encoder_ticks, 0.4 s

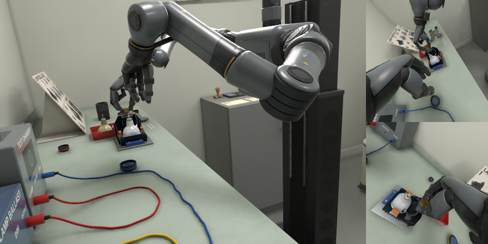R joints 102 77 -102 126 64 -55 77, 575 -141 122, -1 1 -100, 100 8 -1, 16, tips 17 29 123, 25 63 124, 6 60 124, -14 43 56. L joints 52 54 -22 114 92 -87 -11, 535 111 193, 0 0 -100, -31 95 0, 31, tips 16 -23 124, 26 -70 125, 6 -71 125, -13 -41 66. Torso joints 579. Base. Camera 637 889 322, -25 -93 -26, -95 28 -10
3212,2929,884,3484,2774,1421,2927,16,17,29,123,25,63,124,6,60,124,-14,43,56,2636,2664,1798,3343,3100,1055,1923,31,16,-23,124,26,-70,125,6,-71,125,-13,-41,66,579,0,0,2048

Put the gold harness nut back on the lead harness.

3253,2730,900,3383,2899,1032,3500,1,19,48,117,24,54,121,6,52,120,-13,42,57,2637,2663,1798,3340,3100,1054,1923,31,16,-24,124,26,-70,125,6,-71,124,-13,-41,66,579,0,0,2048
